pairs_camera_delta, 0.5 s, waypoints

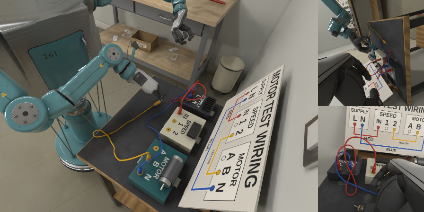R -4 -56 692, 37 28 89, 66 59 -46, 11, tips 18 28 106, 18 65 108, 7 44 74. L 134 -282 784, 62 78 6, 65 -55 52, 12, tips 17 -28 106, 17 -66 108, 6 -44 74. Base. Camera 579, 7 -63 -77

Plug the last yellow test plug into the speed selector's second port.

R: position x=-2 y=+48 z=+68 rotation rx=+2.6 ry=+1.7 rz=+0.5 grip=+1 thumb thumb_x=+0 thumb_y=+0 thumb_z=+0 middle middle_x=+0 middle_y=+0 middle_z=+0 | L: position x=+0 y=+0 z=+0 thumb thumb_x=+0 thumb_y=+1 thumb_z=+0 index index_x=+0 index_y=+0 index_z=+0 | base forward=+0 left=+0 turn_left=+0.0
